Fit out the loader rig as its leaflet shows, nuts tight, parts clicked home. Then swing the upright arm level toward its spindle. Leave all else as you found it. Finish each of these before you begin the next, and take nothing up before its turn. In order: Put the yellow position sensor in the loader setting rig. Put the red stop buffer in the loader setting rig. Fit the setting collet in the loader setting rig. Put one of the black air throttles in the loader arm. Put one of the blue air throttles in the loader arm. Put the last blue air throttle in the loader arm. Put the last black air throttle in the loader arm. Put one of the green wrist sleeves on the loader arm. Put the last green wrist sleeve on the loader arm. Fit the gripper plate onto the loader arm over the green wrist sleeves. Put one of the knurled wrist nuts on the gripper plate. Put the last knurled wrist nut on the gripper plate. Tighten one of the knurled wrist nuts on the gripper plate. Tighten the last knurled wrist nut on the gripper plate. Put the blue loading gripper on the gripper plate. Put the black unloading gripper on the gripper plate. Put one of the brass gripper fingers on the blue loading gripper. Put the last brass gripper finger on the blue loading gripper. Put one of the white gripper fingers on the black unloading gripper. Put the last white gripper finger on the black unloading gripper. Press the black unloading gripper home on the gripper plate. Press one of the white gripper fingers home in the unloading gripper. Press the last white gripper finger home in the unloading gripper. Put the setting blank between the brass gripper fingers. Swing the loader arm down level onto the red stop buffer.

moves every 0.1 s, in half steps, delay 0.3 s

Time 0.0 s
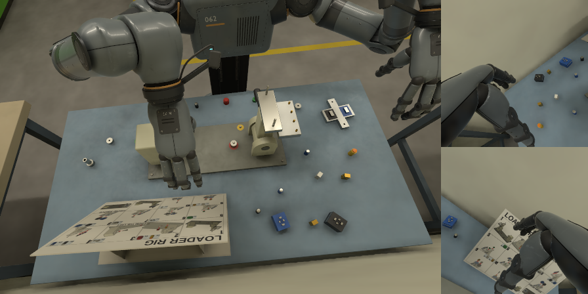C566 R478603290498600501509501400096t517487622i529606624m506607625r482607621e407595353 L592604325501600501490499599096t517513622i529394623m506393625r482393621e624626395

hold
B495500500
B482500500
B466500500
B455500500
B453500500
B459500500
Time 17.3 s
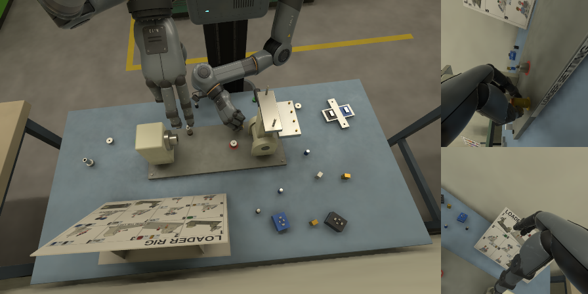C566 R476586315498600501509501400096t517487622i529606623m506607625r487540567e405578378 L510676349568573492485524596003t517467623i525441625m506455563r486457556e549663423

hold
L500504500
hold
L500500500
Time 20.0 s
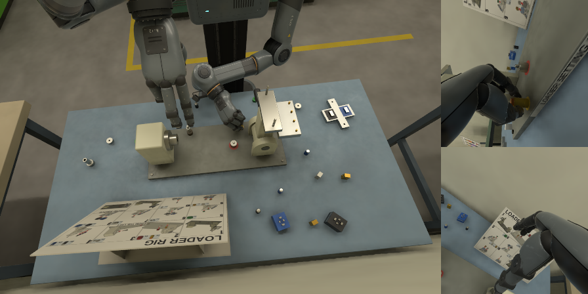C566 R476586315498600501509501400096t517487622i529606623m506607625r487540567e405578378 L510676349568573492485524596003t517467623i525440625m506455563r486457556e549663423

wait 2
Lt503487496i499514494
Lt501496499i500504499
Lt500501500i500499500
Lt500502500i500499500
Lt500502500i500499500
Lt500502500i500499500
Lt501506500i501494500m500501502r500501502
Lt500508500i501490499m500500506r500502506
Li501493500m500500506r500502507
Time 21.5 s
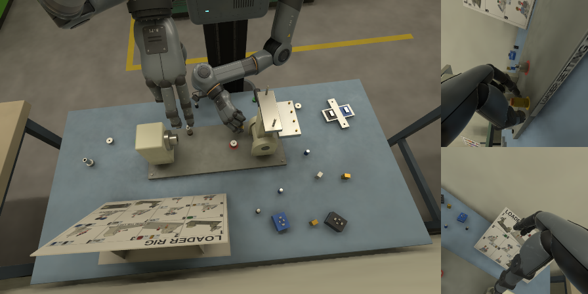C566 R476586315498600501509501400096t517487622i529606623m506607625r487540567e405578378 L510676349568573492485524596019t517477623i526429625m506455570r487460563e549663423

hold
Lm500500501
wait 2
L498494499r500500501
L495488501
L489478503e498492483
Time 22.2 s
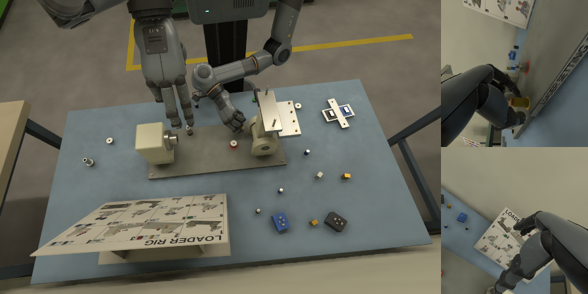C566 R476586315498600501509501400096t517487622i529606623m506607625r487540567e405578378 L510676349568573492485524596019t517478623i526429625m506456575r487460566e549663423

L486472504e500488472
L485470503502504501500
L481470501505510503500
L480470495508520507500
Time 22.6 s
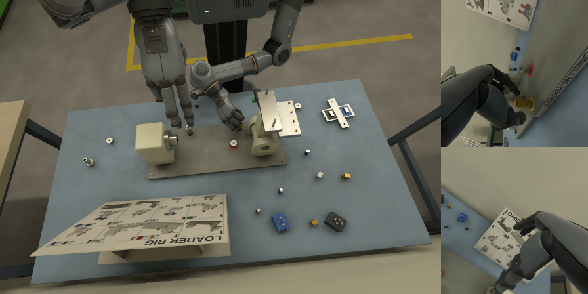C566 R476586315498600501509501400096t517487622i529606623m506607625r487540567e405578378 L508672350568573492485524596019t517478623i526429625m506456575r487460567e548661420

L482472492511526509500
L483472490513528510500
L481474489512530511500
L480476491512530511500e510496490
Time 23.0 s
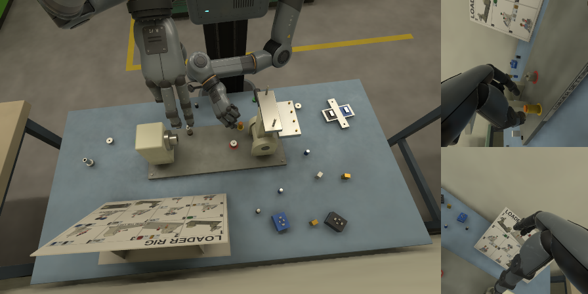C566 R476586315498600501509501400096t517487622i529606623m506607625r487540567e405578378 L504666349563576488497518598019t517478623i526429625m506456575r487460567e548661418

L480476491513530510500
L481474489513530510500
L479474488512530511500
L479474488512530511500
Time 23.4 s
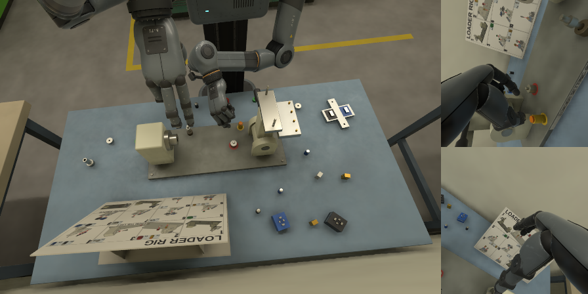C566 R476586315498600501509501400096t517487622i529606623m506607625r487540567e405578378 L499661346554583482518509598019t517478623i526429625m506456575r487460567e550660416

L481472489513530510500
L485466489512528511500
L493458489513528514500e505486475
L500446488513526517500e519476455
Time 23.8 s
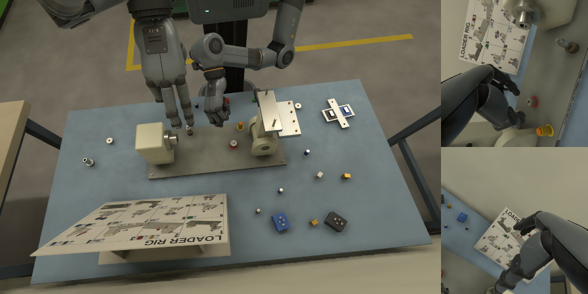C566 R476586315498600501509501400096t517487622i529606623m506607625r487540567e405578378 L494655343543588480540502592019t517478623i526429625m506456575r487460567e549659414

L505436487515524518500e527468446
L510430487515524518500e525462445
L512426486517524519500e527458446
L511428488517524519500e527456449
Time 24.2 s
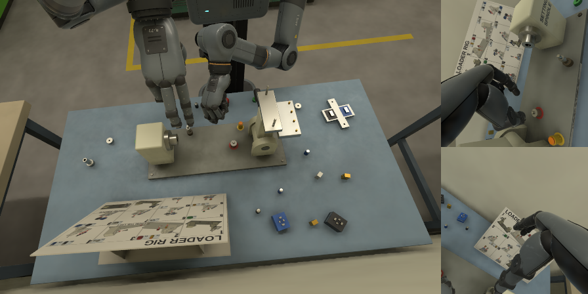C566 R476586315498600501509501400096t517487622i529606623m506607625r487540567e405578378 L493645341528594482557499582019t517478623i526429625m506456575r487460567e552654406

L513426489516524521500e529452450
L519424495519520520500e530452455
L527422502520516521500e534450457
L535420511523514520500e543446462
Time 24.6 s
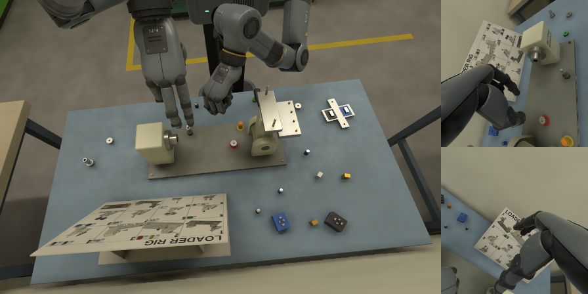C566 R476586315498600501509501400096t517487622i529606623m506607625r487540567e405578378 L495629338512599490571499570019t517478623i526429625m506456575r487460567e558645395

L543420518526512519500e553444468
L553428519524506518500e567448481
L564444521521502519500e581458496
L579464520520496518500e597470517
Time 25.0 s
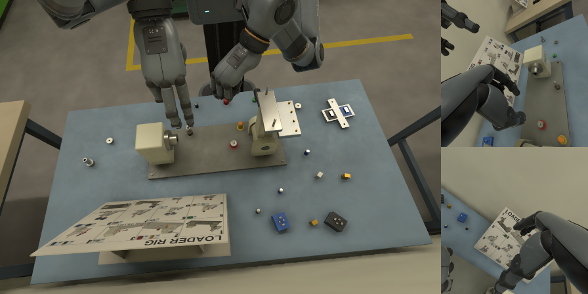C566 R476586315498600501509501400096t517487622i529606623m506607625r487540567e405578378 L502612341497600505579499561019t517478623i526429625m506456575r487460567e568633387

L592482521519490515500e606476536
L597492519518488513500e610478554
L596496521518486513500e606476564
L593496519516486512500e589482565
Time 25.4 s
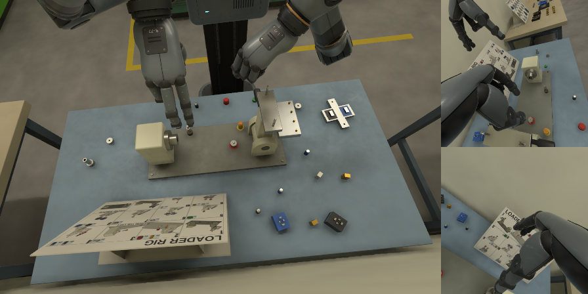C566 R476586315498600501509501400096t517487622i529606623m506607625r487540567e405578378 L517603346485597519578500563019t517478623i526429625m506456575r487460567e588626390

L585496517515488511500
L563496511511492509500e541494545
L540500507507496504500e536484537
L520502502503498502500
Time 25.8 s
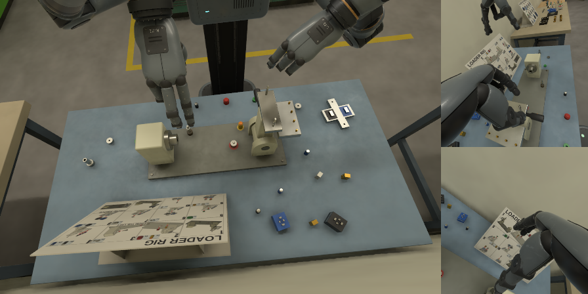C566 R476586315498600501509501400096t517487622i529606623m506607625r487540567e405578378 L537601350474593527571500570019t517478623i526429625m506456575r487460567e606623403

L504502500
hold
hold
R501506510500496500500t500503501i500498501m500497500
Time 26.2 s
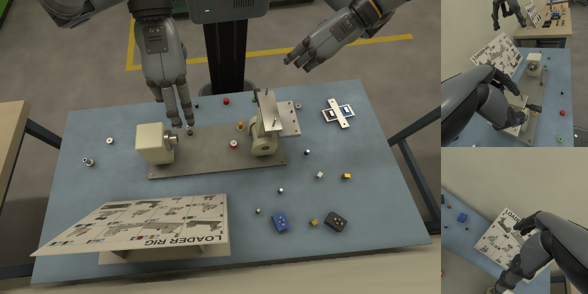C566 R476586315498600501509501400096t517487622i529606623m506607625r487540567e405577378 L542601351471591529570500571019t517478623i526429625m506456575r487460567e610621408

R502514524500490500500t500508502i499492501m500492500
R502526545500480500500t500512502i499489501m500488500
R502536561500472500500t500510501i499488500m500488500
R501542570500468500500t500511500i499489500m500488500
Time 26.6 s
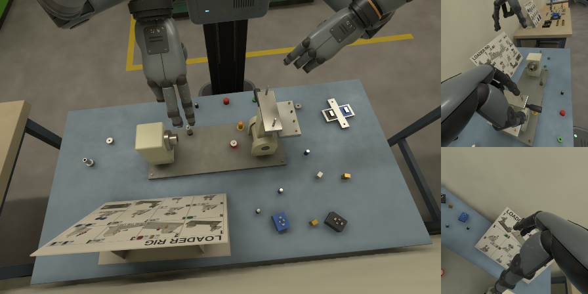C566 R477587317498600501512501401096t517490623i529602625m506603625r487540567e403578379 L542601351471591530570499571019t517478623i526429625m506456575r487460567e610621407

R501546574500466500500t500509500i499488500m500488500
R503546578500464500500t500510500i499488500m500488500
R503546578503464499500t500510500i499489500m500488500
R504546576503466499500t500509500i500495500m500495500
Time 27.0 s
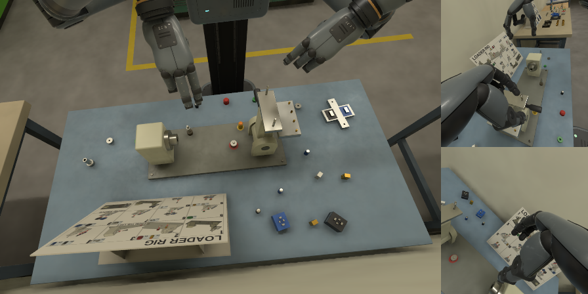C566 R477596332498600499535500406066t517504624i527587625m506587625r487540567e393583387 L542601351471591529570499571019t517478623i526429625m506456575r487460567e610621407

R506548573503466499500t500498500i500499500m500499500
R512556567502468501500t500507499i500494499m500495499r500500499
R518564561500470500500t500500499i500498500m500498500r500501500
R522574554501472498500t500504499r500500501
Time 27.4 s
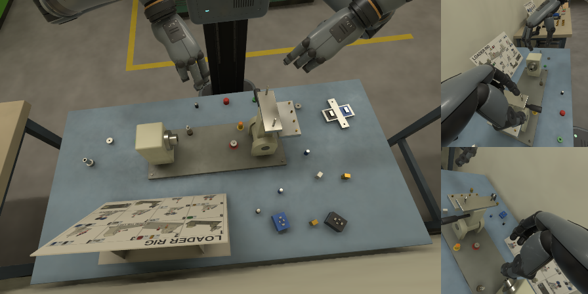C566 R478607348498600499558501418048t517514624i526577625m506578625r487540567e385587397 L542601351471591529570499571019t517478623i526429625m506456575r487460567e610621407

R525580549503476499500t500509499i500497500m500496499r500500499
R529584547502476501500t500502500i500501500m500501500r500499500
R528582544500476500500m500501500
R529584547501476498500r500500501
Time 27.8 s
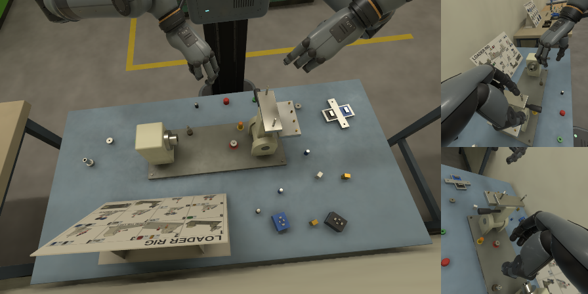C566 R482620359498600499572501431042t517516623i526575625m506576625r487540567e382590401 L542601351471591529570499571019t517478623i526429625m506456575r487460567e610621407

R529584547501478498500
R528582544500478500500
R527580541500478500500
R522576534500484500500
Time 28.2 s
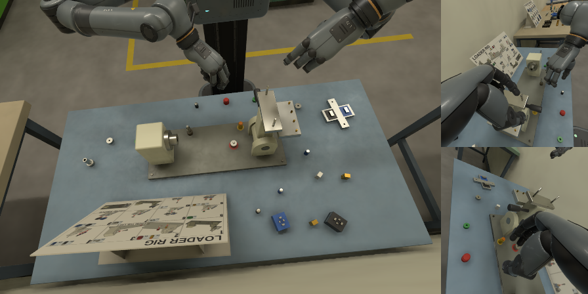C566 R489641370498600499584501446041t517518623i526576625m506576624r487540567e383601402 L542601351471591529570499571019t517478623i526429625m506456575r487460567e610621407

R516568528500490500500
R511560518
R508556514
R507552508
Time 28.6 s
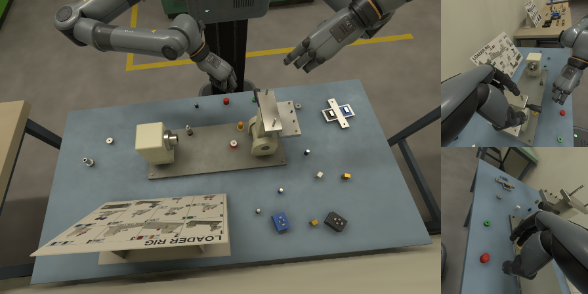C566 R494657377498600499590501457041t517518623i526576625m506576624r487540567e385610401 L542601351471591529570499571019t517478623i526429625m506456575r487460567e610621407

R505548507
R504536505
R502522504
R501510503
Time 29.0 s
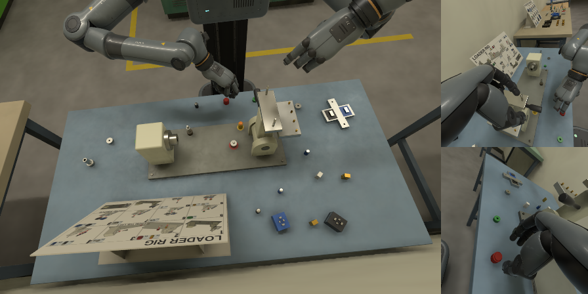C566 R495669380498600499591501458041t517518623i526576625m506576624r487540567e386616402 L542601351471591529570499571019t517478623i526429625m506456575r487460567e610621407

hold
hold
hold
R500504500
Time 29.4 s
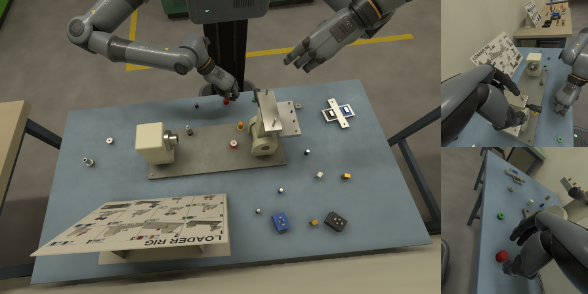C566 R495672380498600499591501458041t517518623i526576625m506576624r487540567e386618402 L542601351471591529570499571019t517478623i526429625m506456575r487460567e610621407

R500508500
R500516500
R500524500
R501530503e500498496
R501530503
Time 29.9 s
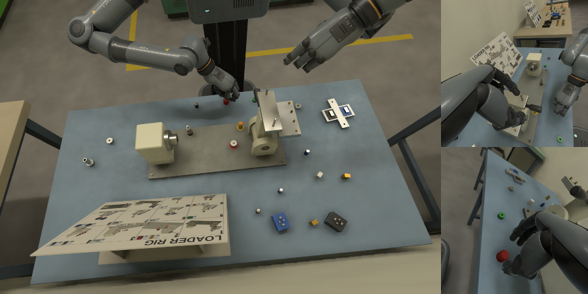C566 R495674380498600499591501458041t517518623i526576625m506576624r487540567e387619402 L542601351471591529570499571019t517478623i526429625m506456575r487460567e610621407

R500528500
R502526501e500500496
R501520503
R500512500e500492493
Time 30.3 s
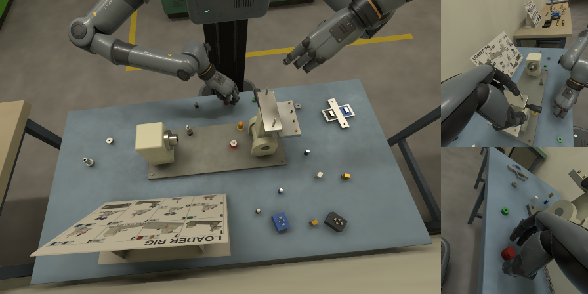C566 R496680380498600499591501458041t517518623i526576625m506576624r487540567e387620402 L542601351471591529570499571019t517478623i526429625m506456575r487460567e610621407

hold
hold
hold
Rt500505500i500495500m500496500
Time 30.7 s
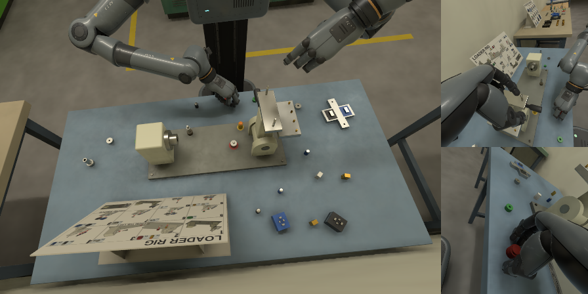C566 R496683381498600499591501458041t517518623i526576625m506576624r487540567e388618401 L542601351471591529570499571019t517478623i526429625m506456575r487460567e610621407

hold
Rt500505500i500495500m500496500
Rt500504500i500495500m500496500
Rt500503500i500495500m500496500
Rt500503500i500495500m500496500
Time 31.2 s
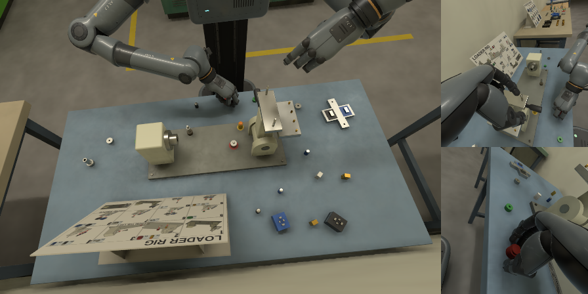C566 R496683381498600499591501458032t517522623i526571625m506572624r487540567e388618401 L542601351471591529570499571019t517478623i526429625m506456575r487460567e610621407

Rt500503500i500495500m500496500
Rt500503500i500495500m500496500
Rt500504500i500495500m500496500
Ri499495500m500496500
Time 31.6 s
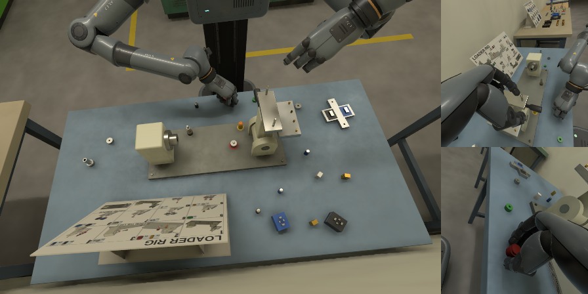C566 R496683381498600499591501458025t517525623i525565625m506568624r487540567e388618401 L542601351471591529570499571019t517478623i526429625m506456575r487460567e610621407

Rt500499500i500499500m500496500
Rt500501500i500498499m500499500
Rt501509498i500495498m500498499r500500498
Rt501517496i499492498m500495498r500500497
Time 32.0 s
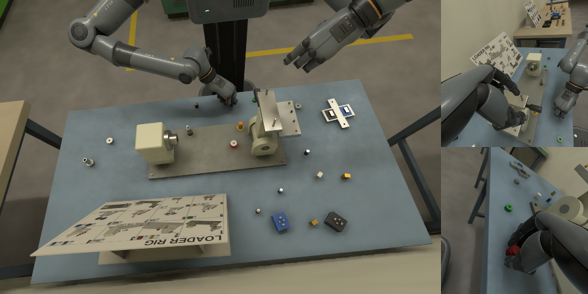C566 R496683381498600499591501458019t517527624i525561625m506563625r487540567e388618401 L542601351471591529570499571019t517478623i526429625m506456575r487460567e610621407

Rt502518495i499492498m500494497r500500497
Rt502518495i499490497m500492497r500500497
Rr500500497
Rt502518495m500491497r500500497
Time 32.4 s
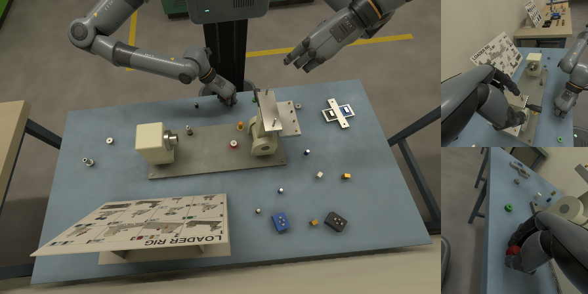C566 R496683381498600499591501458016t517529623i525560625m506563624r487540564e388618401 L542601351471591529570499571019t517478623i526429625m506456575r487460567e610621407

Ri499490496r500500497
R499496502t502519494m500491496r500500497
R499488502
R499476497i499490497r500501498
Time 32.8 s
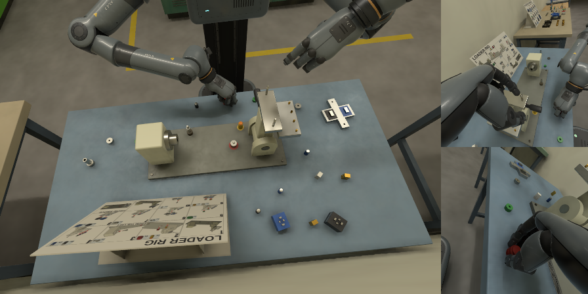C566 R496683381498600499591501458015t517529623i525560625m506562625r487540561e388618401 L542601351471591529570499571019t517478623i526429625m506456575r487460567e610621407

R497464494
R495456481500506500500
R493452461500516500500r500501499
R493454440501524498500
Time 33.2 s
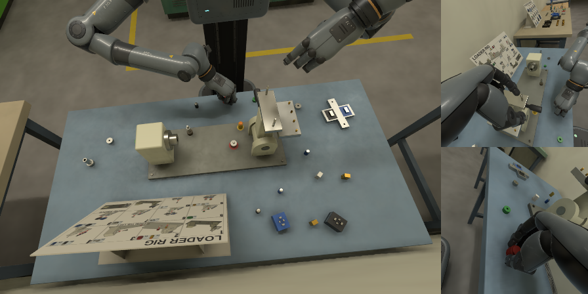C566 R495679380498600499591501458015t516529623i525560625m506562624r487541558e387616400 L542601351471591529570499571019t517478623i526429625m506456575r487460567e610621407

R494460423500528500500
R501470418500530500500
R509480417500530500500
R514490420500530500500
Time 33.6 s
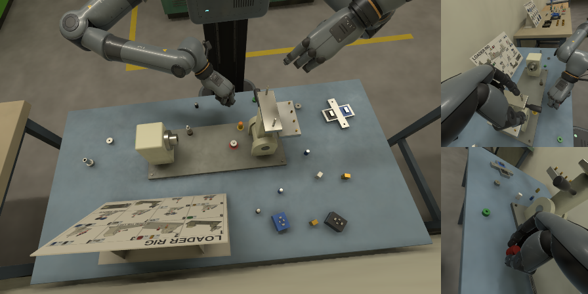C566 R494669368498600499583501444015t516529623i525560625m506562624r487542557e387611398 L542601351471591529570499571019t517478623i526429625m506456575r487460567e610621407

R519494423497530501500
R521496424497530501500
R521496424500528500500
R518500432500524500500
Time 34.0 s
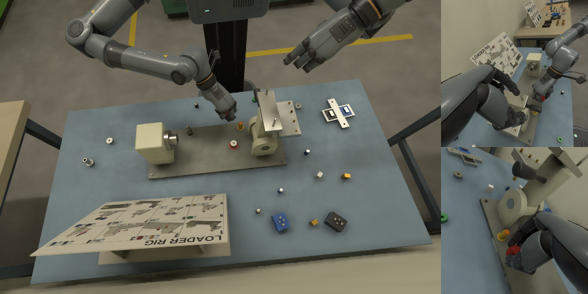C566 R496666353498600500570501428015t516529623i525560625m506562624r487542557e392613392 L542601351471591529570499571019t517478623i526429625m506456575r487460567e610621407

R515504442497520501500
R513508457497514501500
R511514469
R509514480
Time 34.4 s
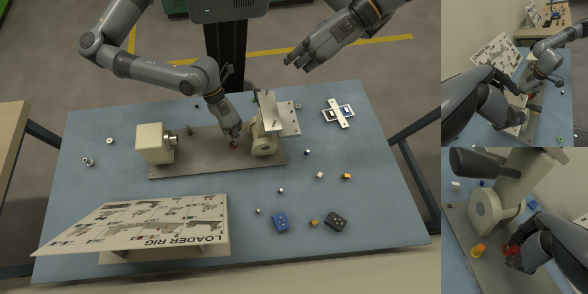C566 R501666336498600500553501415015t516529623i525560625m506562624r487542557e402617383 L542601351471591529570499571019t517478623i526429625m506456575r487460567e610621407

R506512490
R503506495
Rt503520494r500501499
hold
